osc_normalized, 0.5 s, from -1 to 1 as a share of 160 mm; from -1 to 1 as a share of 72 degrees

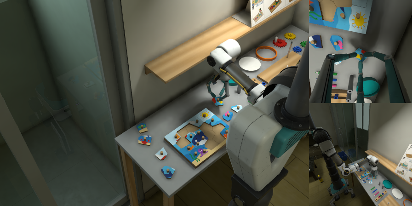R 501 -427 52, 7 -2 -100, 94 -33 7, 25, tips 0 -19 199, 16 9 199, -16 10 199. Base. Camera -224 515 1262, 54 -41 -73, -64 -77 -4

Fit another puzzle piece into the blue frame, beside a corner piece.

[0.012, -0.013, -0.032, 0.000, 0.000, 0.000, 0.72, 0.000, 0.000, 0.000, 0.000, 0.000, 0.000, 0.000, 0.000, 0.000, 0.000, 0.000, 0.000]
